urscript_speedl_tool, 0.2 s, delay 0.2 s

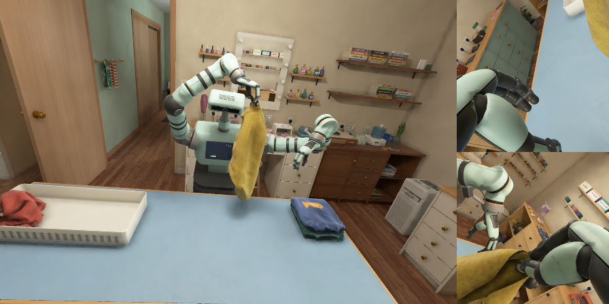R 125 153 867, 25 94 -22, 79 -33 -52, 0, tips 21 42 103, 18 48 107, 4 31 99. L 352 375 779, -2 100 0, 75 1 66, 48, tips 13 -9 104, 18 -70 105, 3 -70 105. Base. Camera 1514, 5 41 91, 99 -11 0

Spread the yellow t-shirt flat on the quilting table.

speedl(in_tool([0.032, 0.007, 0.005, -0.10, -0.15, 0.49]), a=5) # right
rq_move(255) # right
set_thumb([0.000, 0.000, 0.000]) # right
set_index([0.000, 0.000, 0.000]) # right
set_middle([0.000, 0.000, 0.000]) # right
speedl(in_tool([0.014, 0.044, 0.011, -0.11, -0.02, -0.28]), a=5) # left
rq_move(109) # left
set_thumb([0.001, -0.005, 0.000]) # left
set_index([0.000, 0.000, 0.000]) # left
set_middle([0.000, 0.005, 0.000]) # left
set_base([0.000, 0.000, 0.00])
